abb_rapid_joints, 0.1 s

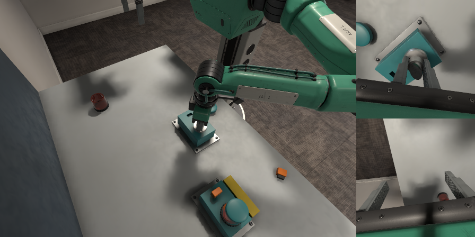R joints 97 38 -77 123 -76 101 -94, 439 -122 261, 0 0 -100, 0 100 0, 110. L joints 79 70 -87 122 83 -86 -1, 469 339 82, 0 0 -100, 81 59 0, 27. Torso joints 642. Camera 751 578 621, -35 -46 -82, -80 60 1
T_ROB_R: MoveAbsJ [96.7,38.3,-77.3,122.8,-76.3,101.2,-93.6], vmax, fine, tool0;
T_ROB_R: g_MoveTo 110.0;
T_ROB_L: MoveAbsJ [78.7,69.7,-86.9,121.9,82.7,-85.6,-1.4], vmax, fine, tool0;
T_ROB_L: g_MoveTo 26.8;
Set_torso [641.7];

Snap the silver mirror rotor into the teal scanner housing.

T_ROB_L: MoveAbsJ [78.6,69.5,-87.0,121.7,82.7,-85.5,-1.4], vmax, fine, tool0;
T_ROB_L: g_MoveTo 23.8;
